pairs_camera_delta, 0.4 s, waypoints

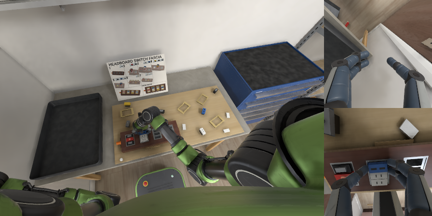R -127 160 851, -1 51 86, 97 -21 13, 41, tips 0 -29 145, 12 29 147, -12 29 147. L -582 395 499, -24 53 81, -44 68 -58, 40, tips 0 29 146, 12 -28 147, -12 -28 147. Base. Head -14 59. Camera 879, 0 -51 -86

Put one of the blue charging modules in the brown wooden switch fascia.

R: position x=+0 y=-1 z=+0 rotation rx=-0.5 ry=+0.1 rz=+0.0 grip=+6 thumb thumb_x=+0 thumb_y=-3 thumb_z=+0 index index_x=+0 index_y=+4 index_z=+0 middle middle_x=+0 middle_y=+4 middle_z=+0 | L: position x=+0 y=+0 z=+0 rotation rx=+0.0 ry=+0.3 rz=+0.4 thumb thumb_x=+0 thumb_y=+1 thumb_z=+0 index index_x=+0 index_y=+0 index_z=+0 middle middle_x=+0 middle_y=+0 middle_z=+0 | base forward=+0 left=+0 turn_left=+0.0 | head pan=+0.2 tilt=+0.0
